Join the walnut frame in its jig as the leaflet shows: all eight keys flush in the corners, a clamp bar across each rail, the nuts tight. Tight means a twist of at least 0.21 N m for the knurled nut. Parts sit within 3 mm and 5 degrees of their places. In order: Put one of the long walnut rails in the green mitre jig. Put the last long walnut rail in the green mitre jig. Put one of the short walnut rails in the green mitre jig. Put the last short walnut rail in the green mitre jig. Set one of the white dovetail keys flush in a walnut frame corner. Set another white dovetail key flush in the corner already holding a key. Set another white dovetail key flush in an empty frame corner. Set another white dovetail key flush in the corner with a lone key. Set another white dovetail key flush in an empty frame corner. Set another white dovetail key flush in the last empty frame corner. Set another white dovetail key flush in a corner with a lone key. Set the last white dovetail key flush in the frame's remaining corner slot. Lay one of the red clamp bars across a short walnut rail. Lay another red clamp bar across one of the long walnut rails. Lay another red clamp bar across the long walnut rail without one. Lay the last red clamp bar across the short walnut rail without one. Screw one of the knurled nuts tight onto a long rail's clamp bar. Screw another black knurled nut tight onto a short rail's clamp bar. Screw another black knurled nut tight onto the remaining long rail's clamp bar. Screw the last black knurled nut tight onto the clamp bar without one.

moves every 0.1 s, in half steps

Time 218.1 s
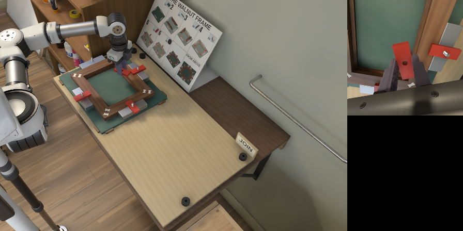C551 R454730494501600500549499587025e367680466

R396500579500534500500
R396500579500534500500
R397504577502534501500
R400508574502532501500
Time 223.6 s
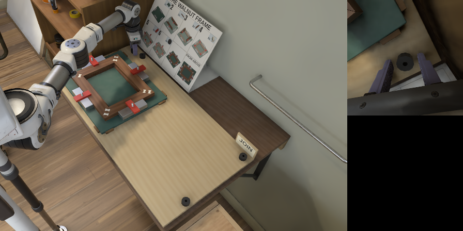C551 R464751550501600501467499594044e419690471

hold
hold
hold
R500498500
R500478500
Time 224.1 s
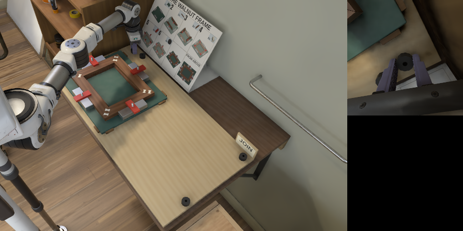C551 R464751550501600501467499594028e419690471

R500458500
R500454500
R500464500
R500482500
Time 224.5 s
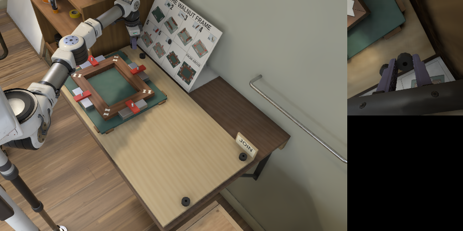C551 R464743550501600502467499594028e419686471

R500494500
hold
hold
R498482493500494500500
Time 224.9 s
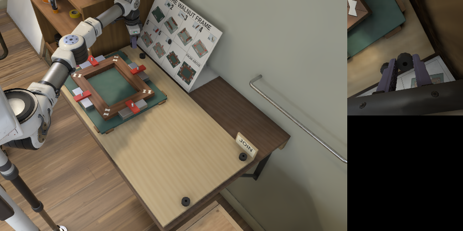C551 R464742550501600501467499594028e419686471

R492464485500484500500
R481458467500466500500
R471464445498450499500
R463468430498438499500
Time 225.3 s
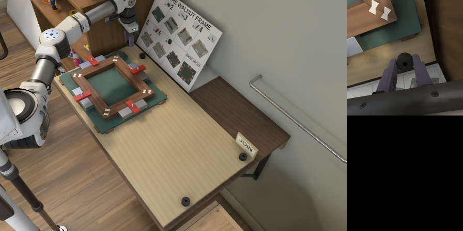C551 R459734542501600502442499582028e403682472

R455476415498422499500
R448484403498410499500e374500480
R444492395498404499500
R444496395496402499500
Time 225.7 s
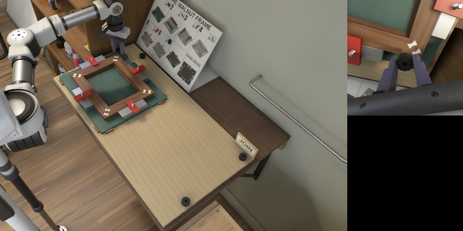C551 R448731522500600503405499531028e377681469

R444498395496402499500
R444500395498402499500
R444500395498402499500
R446500396498402499500
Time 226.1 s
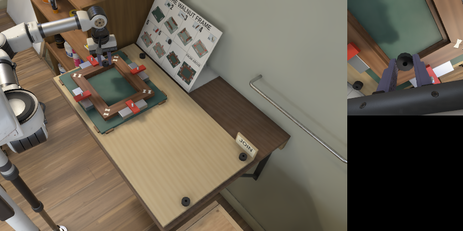C551 R436731501501600503408501462028e357679460

R446500396496402499500e425498450
R444500397498404501500
R444502397498404501500
R447504400498406499500
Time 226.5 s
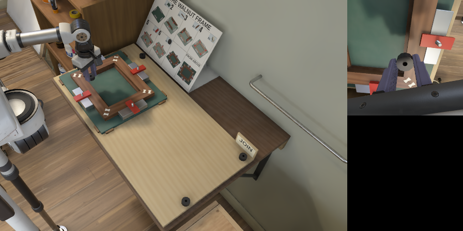C551 R424731479500600502454502411028e341677449

R455508413498418499500
R465514431498434499500
R478522456498458499500e477508472
R490524478498480499500e489516488
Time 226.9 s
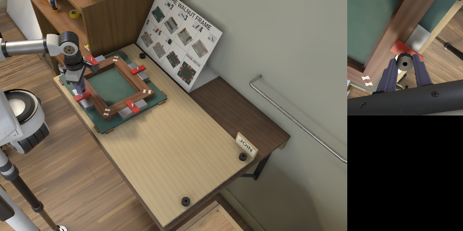C551 R418734467500600501493501400028e332676439

R496522493
R498522499500498500500
R500520500
R500516500
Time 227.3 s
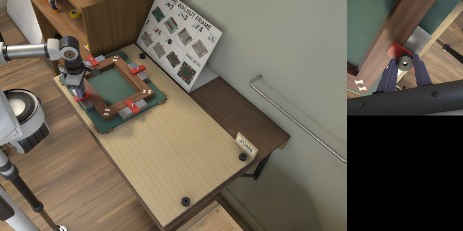C551 R418739467500600501494501400028e331679439

R500510500
hold
hold
R500502500499550502500
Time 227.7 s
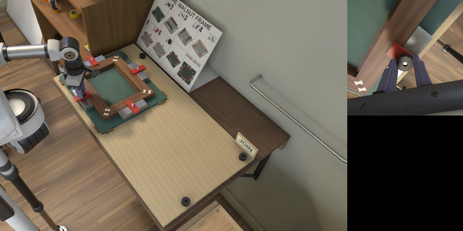C551 R418739467500600501491501400027e331679439

R500500500499598502500
R500500500500622500500
R500500500498624499500e498516499
R500500500500622500500
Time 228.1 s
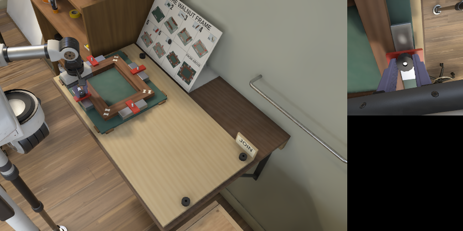C551 R418739467500600501419501442027e331681439

R502500501500622500500
R502500501500622500500
R502500501500622500500
R502500501500624500500e499516502
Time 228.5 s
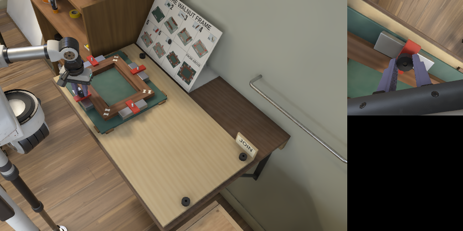C551 R417739467500600501403500526027e331683439

R502500501500624500500
R502500501500622500500
R502500501500622500500
R502500499500624500500
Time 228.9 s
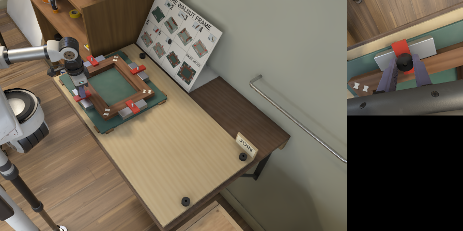C551 R417739467500600501459499591027e331685439

R502500499500624500500e499516502
R502500499500622500500
R502500499500622500500
R502500499500624500500
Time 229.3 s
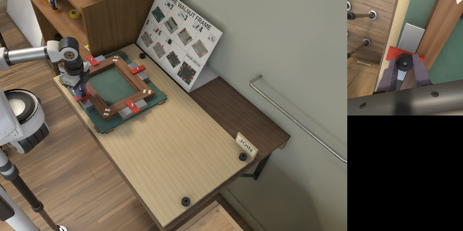C551 R417739467500600501545499589027e331688439

R502500499498624499500
R501500498498622499500
R501500498500622500500
R501500498500624500500
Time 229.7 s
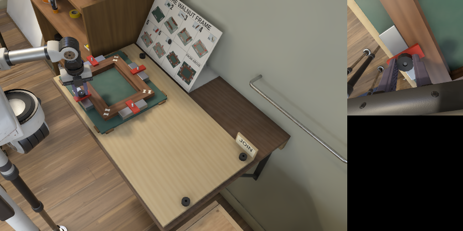C551 R417739467500600501598500522027e331689439

R501500498500624500500e504512501
R501500498500622500500
R501500498500622500500
R501500498499624502500
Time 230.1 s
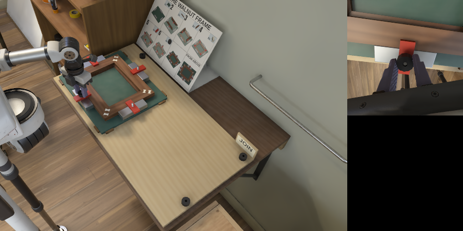C551 R417739467500600501579500438027e331690439

R500500500499616502514e503506503
R500500500500574500510
R500500500500528500500
hold
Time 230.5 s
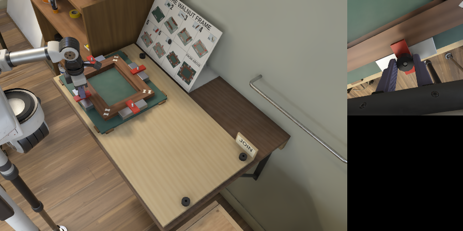C551 R417739467500600501545501411036e331691439

hold
hold
R500500500500492500500
R500500500500452500500
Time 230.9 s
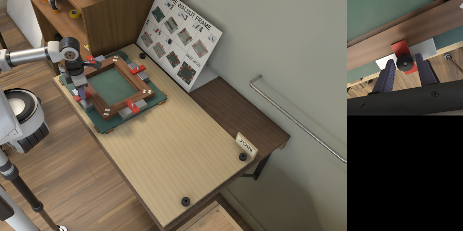C551 R417739467500600501550501413037e331691440

R500500500500408500500
R500500500500384500500
R500500500500380500500
R500500500500380500500e500502500
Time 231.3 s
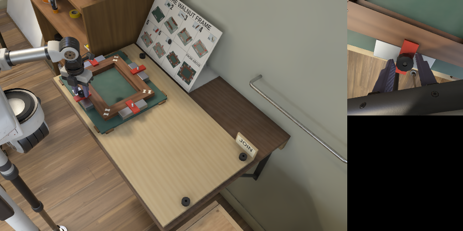C551 R418739467500600500597500477037e331689439

R501500498500378500500
R501500498500378500500
R500498500500380500500
R500500500500380500500
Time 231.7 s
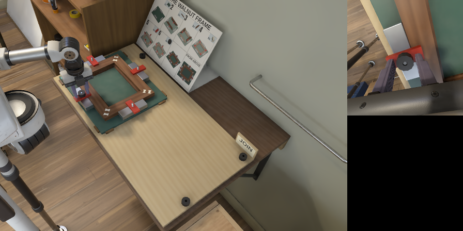C551 R418739466500600500580500560037e331688439

R502500501500380500500
R500502500500380500500e498500499
R500500500500378500500
R500500500500378500500
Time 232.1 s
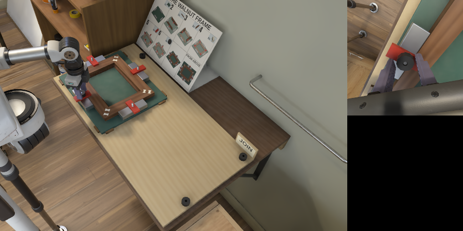C551 R418739467500600501505499600037e331687439

R500500500502380501500e500496500
R500500500502380501500
R500500500500380500500
R500500500500378500500
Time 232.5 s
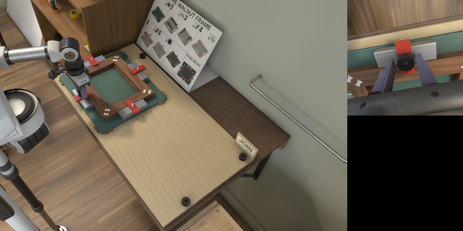C551 R418740466500600501427499569037e331686439

R499500502500378500500
R499500502500380500500e500496500
R500500500500380500500
R500500500500380500500
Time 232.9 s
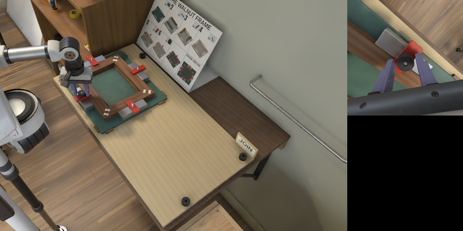C551 R418740467500600501401500488037e331684439

R500500500500380500500
R500500500500378500500e498492499
R500500500500386500463
R500500500500428500500
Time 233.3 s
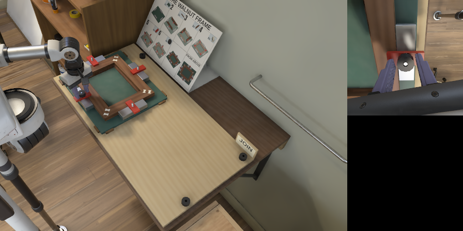C551 R418740467500600501441501419037e331682439

R498500499500472500500
hold
R500500500
hold
R500500500500508500500
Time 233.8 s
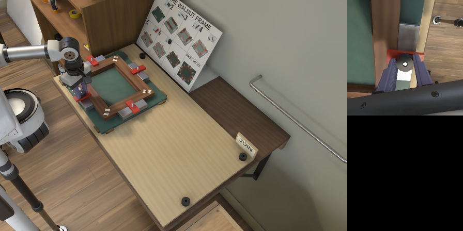C551 R418740467500600501445501416029e331681439

R500500500500550500500
R500500500500594500500
R500500500500616500500e498512499
R500500500500620500500
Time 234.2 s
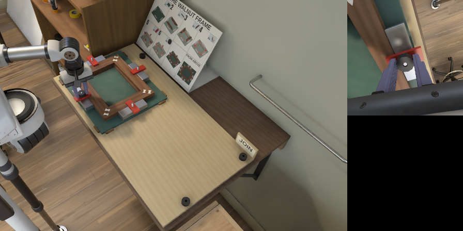C551 R418740467500600501409500458029e331683439

R500500500500620500500
R502500501500620500500
R502500501500620500500
R502500501500622500500
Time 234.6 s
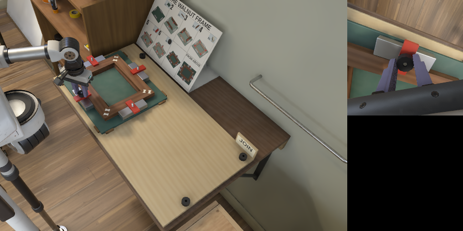C551 R417740467500600501409500542029e331684439

R502500501500622500500
R502500501500620500500e499518502
R502500501500620500500
R502500501500622500500
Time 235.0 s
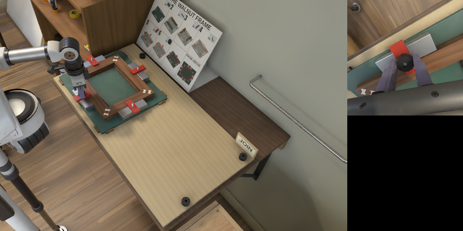C551 R417740467500600501474499596029e331687439

R502500501500622500500
R502500499500622500500
R502500499498620499500
R502500499498620499500
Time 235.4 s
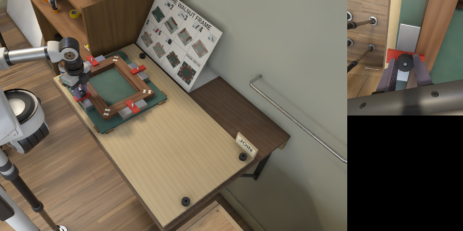C551 R417740467500600501557499582029e331688439

R502500499500622500500e502512501
R502500499500622500500
R502500499498620499500
R502500499498620499500
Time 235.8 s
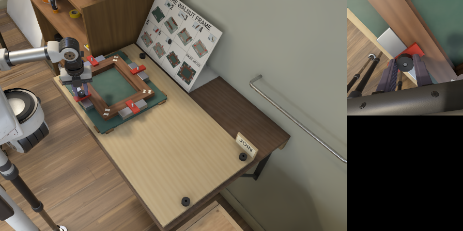C551 R417740467500600501600500509029e331689439

R501500498500622500500e500508500
R501500498500622500500
R501500498500620500500
R501500498500612500515
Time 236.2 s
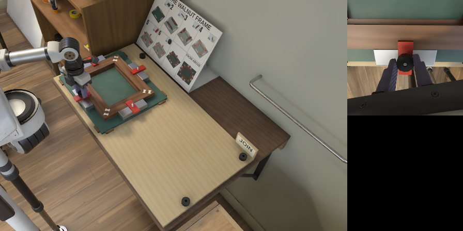C551 R418740467500600501571501430029e331690439

R501500498500574500508
hold
hold
hold
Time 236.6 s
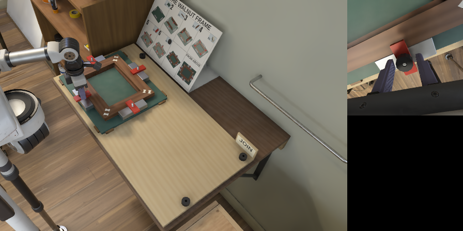C551 R418740466500600501545501411037e331690439

hold
hold
hold
R500500500500452500500
R500500500500404500500e500500500
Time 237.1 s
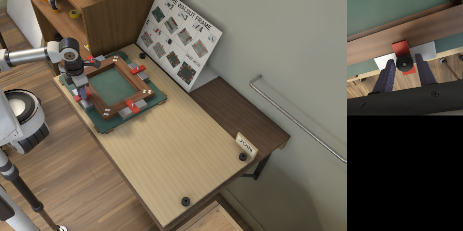C551 R418740467500600501564501423037e331690439

R500500500500382500500
R500500500500380500500
R500500500500378500500
R500500500500378500500e498498499
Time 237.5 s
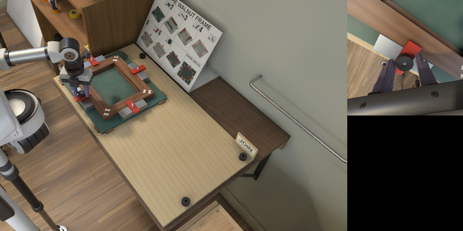C551 R418740467500600501600500499037e331689439

R500500500498380499500
R500500500500380500500
R500500500500380500500
R500500500500380500500e500502500
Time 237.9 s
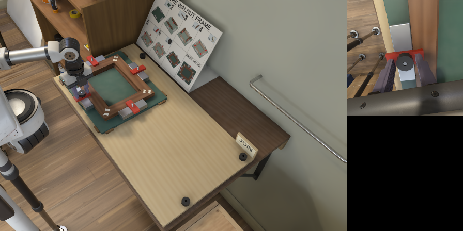C551 R418740467500600501565499576037e331688439

R500500500500378500500
R500500500500378500500
R500500500500380500500
R500500500501380498500
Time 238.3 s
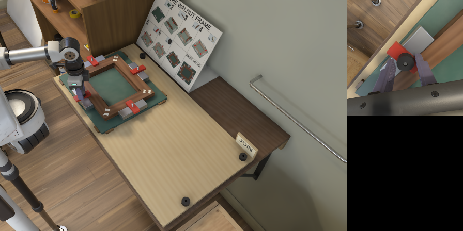C551 R418740467500600501484499599037e331687439

R500500500500380500500e498500499
R500500500500378500500
R500500500500378500500
R500500500500380500500
